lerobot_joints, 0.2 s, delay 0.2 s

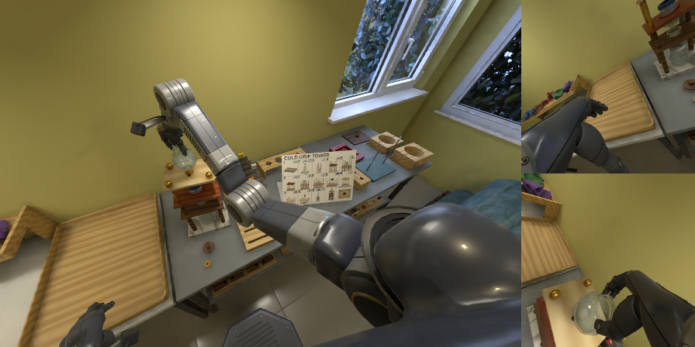R joints -20 71 -1 56 0 -89 -9, 661 12 489, 5 -9 -99, 89 46 0, 44, tips 16 15 124, 25 73 125, 6 75 126, -10 43 56, -22 42 51. L joints 69 -40 -16 134 21 -62 -48, 296 296 255, 12 3 -99, -95 -28 -13, 96, tips 15 12 123, 21 -106 124, 4 -106 125, -13 -107 122, -28 -104 102. Torso joints 757. Base. Head -26 46. Camera 105 -35 860, 63 -30 -72, -44 -90 0
{"right_j1.pos": -20.0, "right_j2.pos": 71.0, "right_j3.pos": -0.7, "right_j4.pos": 55.8, "right_j5.pos": -0.2, "right_j6.pos": -89.1, "right_j7.pos": -8.8, "right_grip.pos": 46, "right_thumb_x.pos": 16.1, "right_thumb_y.pos": 14.9, "right_thumb_z.pos": 124.4, "right_index_x.pos": 24.6, "right_index_y.pos": 72.7, "right_index_z.pos": 125.3, "right_middle_x.pos": 6.2, "right_middle_y.pos": 74.8, "right_middle_z.pos": 125.6, "right_ring_x.pos": -10.2, "right_ring_y.pos": 42.7, "right_ring_z.pos": 55.9, "right_little_x.pos": -21.7, "right_little_y.pos": 41.9, "right_little_z.pos": 51.3, "left_j1.pos": 69.3, "left_j2.pos": -40.3, "left_j3.pos": -16.0, "left_j4.pos": 134.0, "left_j5.pos": 21.3, "left_j6.pos": -62.3, "left_j7.pos": -47.9, "left_grip.pos": 100, "left_thumb_x.pos": 15.1, "left_thumb_y.pos": 12.1, "left_thumb_z.pos": 123.1, "left_index_x.pos": 21.1, "left_index_y.pos": -105.7, "left_index_z.pos": 124.2, "left_middle_x.pos": 4.0, "left_middle_y.pos": -106.2, "left_middle_z.pos": 125.3, "left_ring_x.pos": -12.5, "left_ring_y.pos": -106.9, "left_ring_z.pos": 121.6, "left_little_x.pos": -28.1, "left_little_y.pos": -104.4, "left_little_z.pos": 102.2, "t1.pos": 757.4, "forward.pos": 0.0, "left.pos": 0.0, "turn_left.pos": 0.0, "pan.pos": -25.8, "tilt.pos": 45.7}

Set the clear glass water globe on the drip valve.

{"right_j1.pos": -20.0, "right_j2.pos": 71.1, "right_j3.pos": -0.7, "right_j4.pos": 56.0, "right_j5.pos": -0.2, "right_j6.pos": -89.7, "right_j7.pos": -8.8, "right_grip.pos": 53, "right_thumb_x.pos": 16.0, "right_thumb_y.pos": 11.2, "right_thumb_z.pos": 124.3, "right_index_x.pos": 24.5, "right_index_y.pos": 77.5, "right_index_z.pos": 125.5, "right_middle_x.pos": 6.1, "right_middle_y.pos": 79.6, "right_middle_z.pos": 125.8, "right_ring_x.pos": -10.6, "right_ring_y.pos": 42.1, "right_ring_z.pos": 56.6, "right_little_x.pos": -21.2, "right_little_y.pos": 41.1, "right_little_z.pos": 51.9, "left_j1.pos": 69.3, "left_j2.pos": -40.3, "left_j3.pos": -16.0, "left_j4.pos": 134.1, "left_j5.pos": 21.3, "left_j6.pos": -62.3, "left_j7.pos": -47.9, "left_grip.pos": 100, "left_thumb_x.pos": 15.0, "left_thumb_y.pos": 12.0, "left_thumb_z.pos": 123.1, "left_index_x.pos": 21.1, "left_index_y.pos": -105.7, "left_index_z.pos": 124.2, "left_middle_x.pos": 4.0, "left_middle_y.pos": -106.2, "left_middle_z.pos": 125.3, "left_ring_x.pos": -12.6, "left_ring_y.pos": -106.9, "left_ring_z.pos": 121.5, "left_little_x.pos": -28.2, "left_little_y.pos": -104.4, "left_little_z.pos": 102.2, "t1.pos": 757.3, "forward.pos": 0.0, "left.pos": -0.1, "turn_left.pos": 0.0, "pan.pos": -25.7, "tilt.pos": 45.7}
